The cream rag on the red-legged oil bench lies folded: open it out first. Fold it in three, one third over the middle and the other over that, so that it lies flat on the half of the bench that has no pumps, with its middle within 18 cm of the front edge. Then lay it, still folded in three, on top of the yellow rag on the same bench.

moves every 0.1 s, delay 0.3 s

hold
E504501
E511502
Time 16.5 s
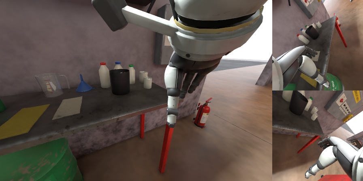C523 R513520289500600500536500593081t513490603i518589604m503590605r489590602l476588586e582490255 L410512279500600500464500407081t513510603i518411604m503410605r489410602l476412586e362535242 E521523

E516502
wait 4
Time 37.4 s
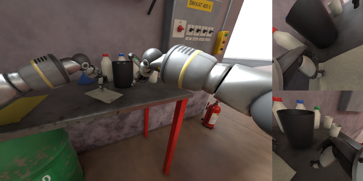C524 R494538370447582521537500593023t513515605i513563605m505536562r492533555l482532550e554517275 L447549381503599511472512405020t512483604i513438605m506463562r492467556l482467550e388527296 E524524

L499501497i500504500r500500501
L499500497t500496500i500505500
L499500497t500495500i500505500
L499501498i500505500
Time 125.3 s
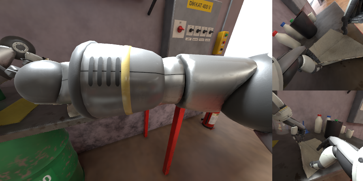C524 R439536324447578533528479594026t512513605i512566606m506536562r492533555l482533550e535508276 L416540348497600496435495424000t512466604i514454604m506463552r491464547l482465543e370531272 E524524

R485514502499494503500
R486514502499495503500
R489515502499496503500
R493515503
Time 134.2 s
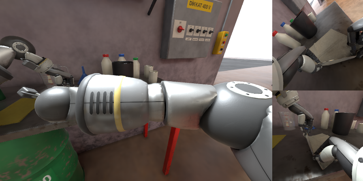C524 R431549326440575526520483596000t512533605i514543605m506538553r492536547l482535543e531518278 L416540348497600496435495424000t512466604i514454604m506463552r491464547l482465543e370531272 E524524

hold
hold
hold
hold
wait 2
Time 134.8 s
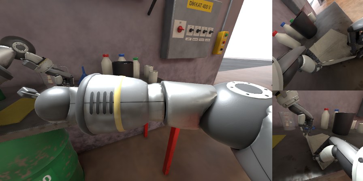C524 R431549326440575526520483596000t512533605i514543605m506538553r492536547l482535543e531518278 L416540348497600496435495424000t512466604i514454604m506463552r491464547l482465543e370531272 E524524

hold
hold
hold
hold
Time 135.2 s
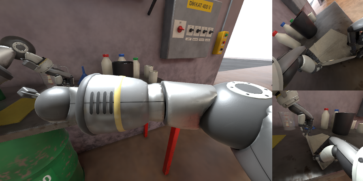C524 R431549326440575526520483596000t512533605i514543605m506538553r492536547l482535543e531518278 L416540348497600496435495424000t512466604i514454604m506463552r491464547l482465543e370531272 E524524

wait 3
R504493504497500501500 L500499501499499499500
R508485508494501502500 L500499503498499498500
R511482512492502502500 L501499505497499498500
R511484512490503501500 L502499506496500498500
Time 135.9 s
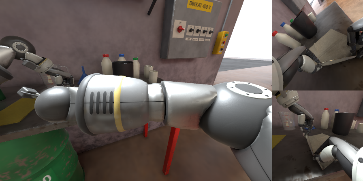C524 R431549326440575526520483596000t512533605i514543605m506538553r492536547l482535543e531518278 L416540348497600496435495424000t512466604i514454604m506463552r491464547l482465543e370531272 E524524

R512487514488504502500 L505497508493500499500
R513490516487504502500e501490498 L508496512491499501500
R514494517486504503500e501487497 L511499514488499504500
R513497516487504503500e501493498 L511502515487499505500
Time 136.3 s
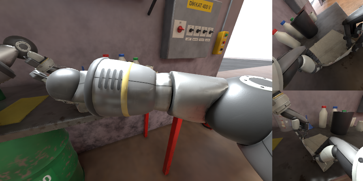C524 R436542331438577518524496597000t512533605i514543605m506538553r492536547l482535543e534515277 L417539350500600490435492424000t512466604i514454604m506463552r491464547l482465543e372528276 E524524

R512502515489504503500 L512504515486500506500
R512506514491504503500 L512507516485500508500
R511508513492504503500 L512510515486500508500
R510510512492504502500 L511511513488499507500t502488495
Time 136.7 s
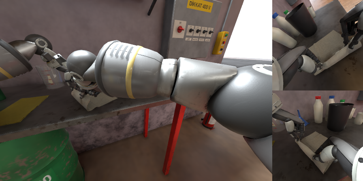C524 R441540337436576508529514595000t512533605i514543605m506538553r492536547l482535543e534512277 L420539354496597475437478426000t512466604i514454604m506463552r491464547l482465543e377522284 E524524

R508511509493504502500 L508512511490499506500
R507512508495503502500 L507512509492500505500e519498518
R507512508496503502500 L507513508493500505500e518501515
R505512507496503501500 L506513508494499505500
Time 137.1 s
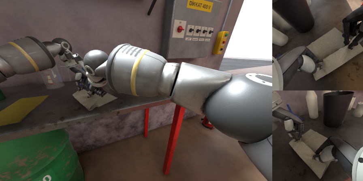C524 R445543342433574502533527590000t512533605i514543605m506538553r492536547l482535543e534515277 L425542360486589456441457432000t512466604i514454604m506463552r491464547l482465543e389515295 E524524

R503507504497502501500 L503507505
L501502501499500501500
hold
hold
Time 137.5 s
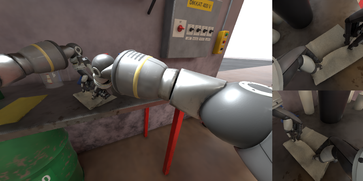C524 R448547345431573500537535586000t512533605i514543605m506538553r492536547l482535543e533519278 L427547363479581446446444437000t512466604i514454604m506463552r491464547l482465543e397513301 E524524

hold
hold
R500500500
hold
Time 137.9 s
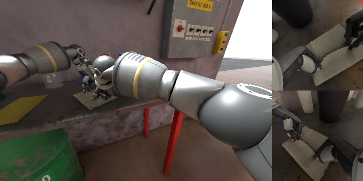C524 R448547345431572499537536586000t512533605i514543605m506538553r492536547l482535543e534519278 L428547363479581445446444438000t512466604i514454604m506463552r491464547l482465543e397513302 E524524

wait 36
Rt502520492i503483492 Lt502489496i502511496
Rt502512496i502490496m500500503r500500501l500500501 Lt502494498i501506498m500500503r500501502l500500501
Rt501501498i500502499m500500506r500498505l500499502 Lt501502500i500499500m500501504r500502505l501501505
Rt500494499i498508499m500499508r500498507l500499505 Lt501506501i499494501m499500506r501503506l500501504
Rt500493499i498508499m500499507l500499504 Lt501507501i499493501m500500504r500501506
Rt500493500i498508500r500499504 Li499495501r500500504l500500501
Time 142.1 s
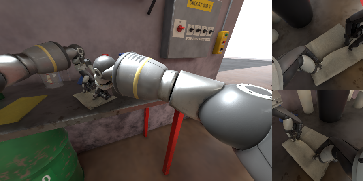C524 R448547345431572499537536586000t512533605i515544606m506537554r492536548l482535543e534519278 L428547363479581445446444438000t512467604i514454604m506463554r491465548l482465544e397513302 E524524

Rt500497501i499503501r500500502l500500501 Lt500502500m500500502l500500501
Ri500500501r500500501l500500501 Ll500500501
Rt501498500i500502500l501499502 Lt500502500i500498500m500500502l500500501
R501500501t500498500 L500499501t500503500i500497500m500500502
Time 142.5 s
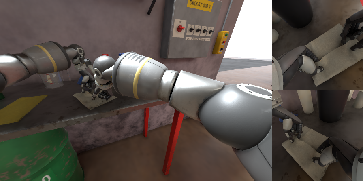C524 R448547345431572499537536586005t512527604i513552605m506536562r492534555l482534548e534519278 L428547363479581445446444438005t513473605i513448605m506463559r492466555l482466547e397513302 E524524

R501499502t500499500i500501500 L501499502i500498500
R503499503t500497500i500503500e500494498 L503499503t500505500i500496500m500500501l501500501
R504498504e500492498 L504499504t500502500i500498500m500500501
R505496505t500495500i500505500 L505497504t500504500i500496500
R505497505501500499500t500499500i500501500 L505496506502500499500t500501500i500499500l500501501
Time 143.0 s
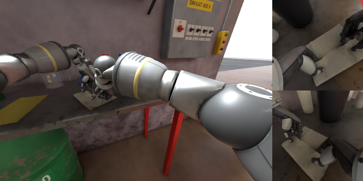C524 R448547345431572500537536586008t513525605i513554605m506536562r492534555l482533550e534519278 L428547363479581445446444438009t513475604i513446606m506463561r491466555l481466549e398513302 E524524

R507491506504500497500t500496500i500504500 L505490507507500497500t500505500i500496500
R509484504506500496500t500494500i499506500 L505484505512499494500t500506500i500495500
R511483504507500495500t500492500i499508500 L505484504514499493500t500505500
R516488508507500495500i500505500 L506488507514499494500e486504491
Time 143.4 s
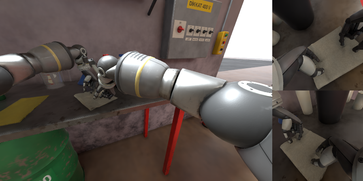C524 R450547348431573500537535586014t512521605i513558605m506536562r492534555l482533550e534518278 L430547366479582446445445437014t513479604i513442606m506463562r491466555l482466550e400512304 E524524

R526492513507500495500 L507494509514498495500e487506492
R536494517507500496500 L509497509514497495500e487507492
R539495518507500496500 L509499509514497495500
R539497518507500495500 L509502510514497495500
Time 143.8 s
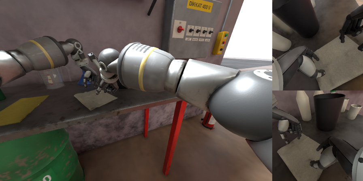C524 R456541350436577507539524589024t512514605i512565605m506536562r492534555l482533550e536513277 L433541369487592462442462428021t513484604i513438606m506463562r491466555l482467550e396513300 E524524

R539497518507500495500 L509503511514497495500
R540497518506501495500 L509502510515497496500
R540497518506501495500 L510502510515498496500
R535497517506500496500 L508502509513498496500
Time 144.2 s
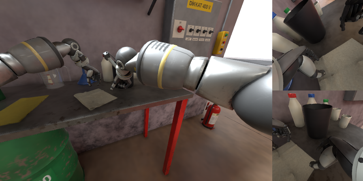C524 R472539358442580515540512591025t512513605i513565605m506536562r492534555l482533550e546512276 L437541374496598482443483420022t513484604i513437606m506463562r491466555l482467550e391515297 E524524

R520499510 L504501505
hold
L500500500
hold
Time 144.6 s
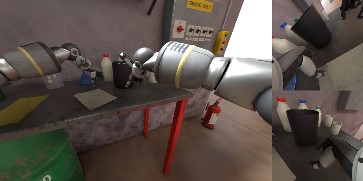C524 R488538366447582523541501591025t512513605i513565605m506536562r492534555l482533550e554513274 L441542379502600502446503416022t513484604i513437606m506463562r491466555l482467550e387518294 E524524

L501502500500498500500
R500500500 L503508499498494501500
L505513497497490501500
L507515497497489502500
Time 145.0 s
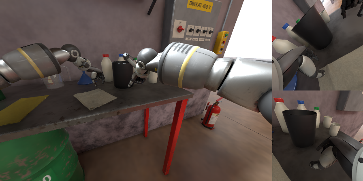C524 R490538366448582523541500591025t512513605i513565605m506536562r492534555l482533550e554513274 L441542379503600504447505415022t513484604i513437606m506463562r491466555l482467550e387518294 E524524

L504515498497491502500
L503514499
L501511499
L500506500
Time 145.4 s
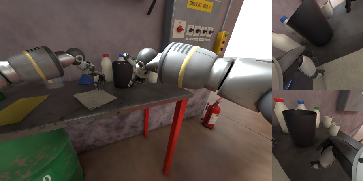C524 R490538366448582523541500591025t512513605i513565605m506536562r492534555l482533550e554513274 L443547378500600500458500409022t513484604i513437606m506463562r491466555l482467550e387518294 E524524

hold
hold
Li499499500
hold
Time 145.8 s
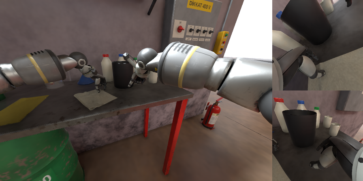C524 R490538366448582523541500591025t512513605i513565605m506536562r492534555l482533550e554513274 L444551378500600499460499408022t513484604i513438605m506463562r491466555l482467550e387519295 E524524

L499501499t500499500i499500500
L498501498501499500500t500494499i500505499m500500499
L498501497t500489498i501511498m500500497r500500498l501500498
L498501497t501486497i502515497
L499501498t501492499i501508499m500500497r500500497
L499500498t501490498i501509498m500500497l501500498
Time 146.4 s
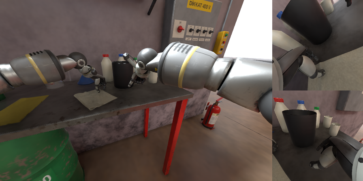C524 R490538366448582523541500591025t512513605i513565605m506536562r492534555l482533550e555513274 L443551377500600500461500408015t513479604i513442605m506463561r491466555l482467550e386519294 E524524

L499499497t501492498i501507498r500500498
L499500497t500492498i501507498m500500497r500500498l500500498
L499500498r500500498l500500498
L499500498t500494499i501505499m500500498r500500498
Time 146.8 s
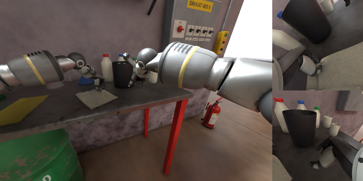C524 R490538366448582523541500591025t512513605i513565605m506536562r492534555l482533550e554513274 L443551376500600500461500408000t514469602i514453603m506463558r492466552l483467547e386519293 E524524

L499500497i501506498m500500498r500500498l500500498
L499500497t500493498i501507498m500500498r500500498
L499500497t500492497i501508497r500499498l500499499
L498500497m500499499l500499499
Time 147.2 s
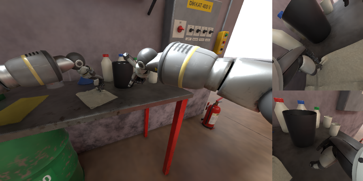C524 R490538366448582523541500591025t512513605i513565605m506536562r492534555l482533550e554513274 L442551375500600500461500408000t514467602i514454603m506463555r492467550l482467545e385520292 E524524

hold
L499500499r500499499l500499499
Li501509497
hold
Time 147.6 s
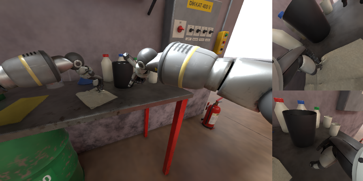C524 R490538366448582523541500591025t512513605i513565605m506536562r492534555l482533550e554513274 L441551374500600500461500408000t514467602i514454603m506462553r492466548l482466544e384520292 E524524

Lr499499499
Lt501491497
hold
Lr500499500
Lt501490497
R497500499500501500500t500499500i500501500 L500499500500501499500i502509497
R487499498498502501500 L499495500499502498500i502510496
R476499496496503501500i500501500 L498491499499504497500
R472499495496504502500 L497489499498505496500t500489496
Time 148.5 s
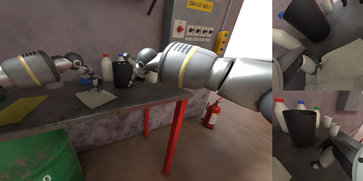C524 R490538366448582523541500591025t512513605i513565605m506536562r492534555l482533550e554513274 L441551373500600500461500408000t514467603i514454604m506462553r491464547l482465543e384520291 E524524

R473500495496504502500 L496489499498505496500
R474501496496504502500 L496489499497506496500
R472503496496504502500 L495488499496508496500i501511496
R472503495496503502500 L495487499495509497500
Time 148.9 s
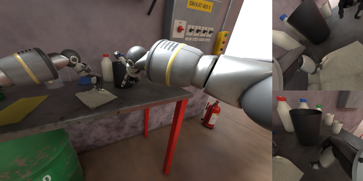C524 R480537365447582522546506589026t512512605i513566605m506536562r492534555l482533550e548512275 L441547373505600498456500410000t514467603i515454604m506462553r491464547l482465543e384520291 E524524

R476503496497503502500 L495489499496508497500
R487502498 L497494499497505498500
Li502511495
hold
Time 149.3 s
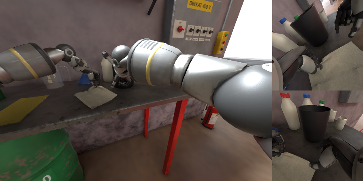C524 R468539363445581520550513586026t512512605i513566605m506536562r492534555l482533550e535512276 L439542372510599490444497417000t513467603i514455604m506462553r491464547l482465543e385518292 E524524

hold
R499500500 Lt501488496
hold
L500500500
hold
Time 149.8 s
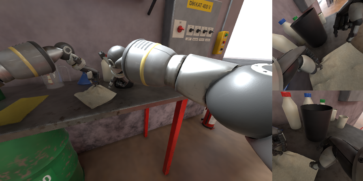C524 R467539362445581520551513585026t512512605i513566605m506536562r492534555l482533550e534512277 L438541372510599489443497418000t513467603i514455604m506462553r491464547l482465543e385518292 E524524

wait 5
R497506499495499503500
R493512499491498505500
R490515499490498505500
R490514498491498505500
R492512497492498504500e489499499
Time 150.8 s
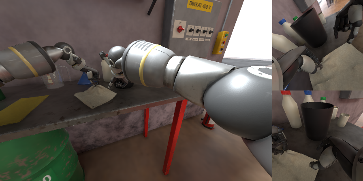C524 R466540362443581516549519585026t512512605i513566605m506536562r492534555l482533550e533512277 L438541372510599489443497418000t513466604i514454604m506462553r491464547l482465543e385518292 E524524

R494509497494499504500e492490498
Re496491499
R500501500499500501500
hold
